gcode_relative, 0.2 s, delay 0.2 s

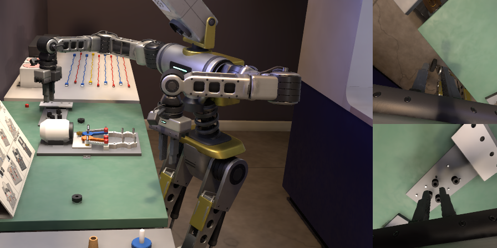R 383 -460 984, 0 1 -100, -88 -48 0, 20. L 400 320 1032, 0 0 -100, 14 -99 0, 26. Base. Camera 1149 1247 1547, -62 -71 -33, -77 64 7

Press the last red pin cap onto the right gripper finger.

T1 G91 G1 X5.2 Y-54.5 Z-0.8 A-0.2 B-0.1 C-1.0 S19.8
